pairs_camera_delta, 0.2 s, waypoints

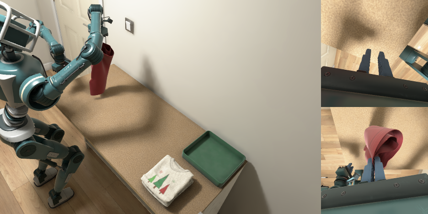R -364 -365 1420, -9 73 68, 83 43 -35, 4. L -630 -194 1574, -6 72 70, -56 55 -62, 19. Base. Camera 1097, 9 -73 -67

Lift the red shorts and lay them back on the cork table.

R: position x=+0 y=+0 z=+0 rotation rx=+0.0 ry=+0.0 rz=+0.0 grip=-4 | L: position x=+0 y=+0 z=+0 | base forward=+0 left=+0 turn_left=+0.0
